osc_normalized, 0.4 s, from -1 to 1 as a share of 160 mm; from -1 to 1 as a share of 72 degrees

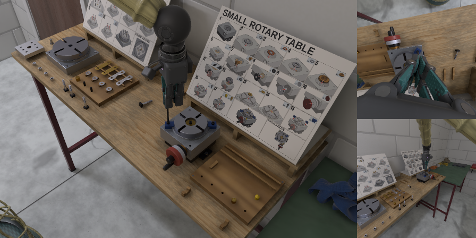R 682 -497 1040, 0 1 -100, 51 86 0, 4. Base. Camera 181 -946 1650, 53 45 -71, 65 -76 0

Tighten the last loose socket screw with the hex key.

[-0.017, -0.019, -0.001, 0.000, 0.002, -0.227, 1.00, 0.000, 0.000, 0.000]
